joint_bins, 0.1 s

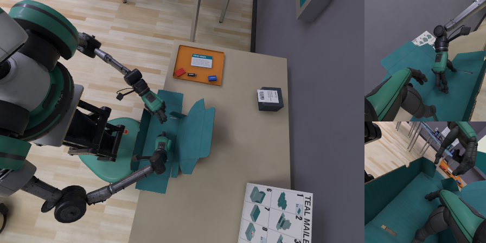R joints 39 26 -54 79 79 -64 -66, 446 -27 793, 2 5 -100, -8 100 5, 96, tips 15 -17 120, 24 104 125, 6 106 125, -10 40 66, -21 39 60. L joints -8 33 -17 128 32 -47 0, 408 92 898, 25 -26 -93, -79 50 -35, 64, tips 15 -7 124, 23 -86 125, 6 -86 126, -10 -40 66, -21 -39 60. Torso joints 318. Base. Camera 538 -208 1756, -1 33 -94, 98 17 5

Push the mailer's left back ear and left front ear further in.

128 128 128 128 128 128 128 255 128 128 128 128 128 128 128 128 128 128 128 128 128 128 128 124 126 138 126 140 128 137 168 128 128 128 128 128 128 128 128 128 128 128 128 128 128 128 128 128 128 128
